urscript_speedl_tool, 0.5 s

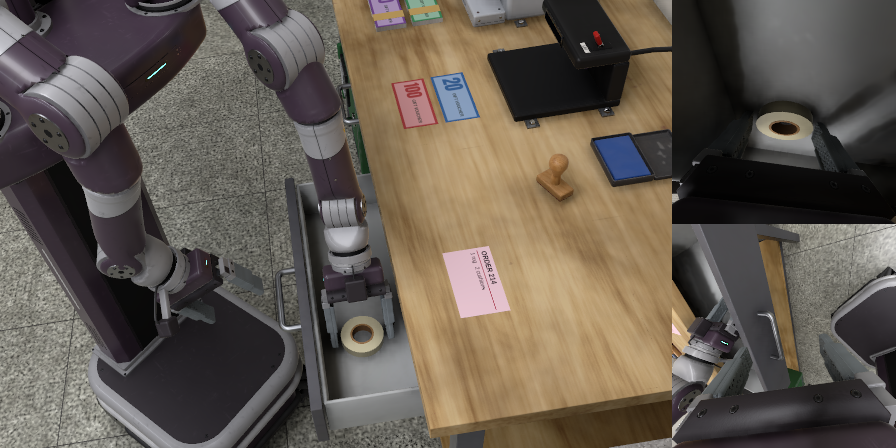R -256 960 690, 50 84 19, -84 53 -12, 94. L -54 1058 677, 7 86 -50, 99 0 13, 83. Camera 1771, -7 75 66, 100 9 0

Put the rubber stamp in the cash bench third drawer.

speedl(in_tool([0.000, 0.000, 0.000, 0.00, 0.00, 0.00]), a=5) # right
rq_move(0) # right
speedl(in_tool([-0.094, 0.001, -0.155, 0.00, 0.00, 0.00]), a=5) # left
rq_move(31) # left
